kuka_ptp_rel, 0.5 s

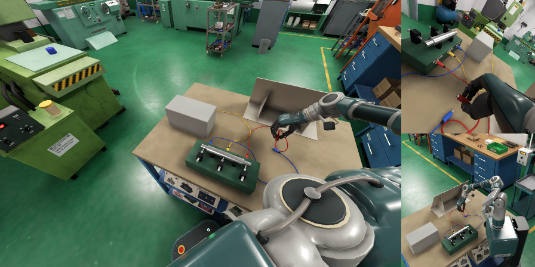R joints 64 112 -95 87 145 -58 -85, 263 -553 107, -7 9 -99, 80 60 0, 9, tips 15 34 124, 24 59 125, 6 58 125, -10 43 56, -22 42 51. Torso joints 753. Base. Head -30 52. Camera 115 -45 617, 53 -30 -79, -50 -87 0

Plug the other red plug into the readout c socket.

PTP_REL {A1 0.07, A2 -0.13, A3 -0.15, A4 -0.33, A5 0.16, A6 -0.15, A7 -0.22}
GRIP(0.0)
SET_base({forward 118.8, left 83.8, turn_left -0.15})
